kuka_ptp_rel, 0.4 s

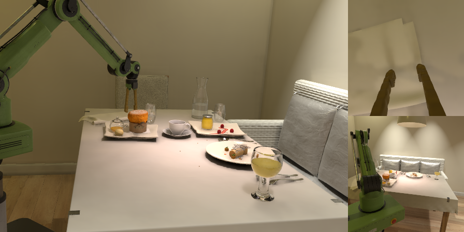R joints 7 47 129 0 89 102, 866 -100 40, 0 -1 -100, 95 -33 0, 48. Torso joints 180. Camera -790 -1472 499, 82 53 -22, 55 -83 6

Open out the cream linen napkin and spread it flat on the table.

PTP_REL {A1 0.00, A2 0.56, A3 0.74, A4 0.00, A5 -0.02, A6 0.00}
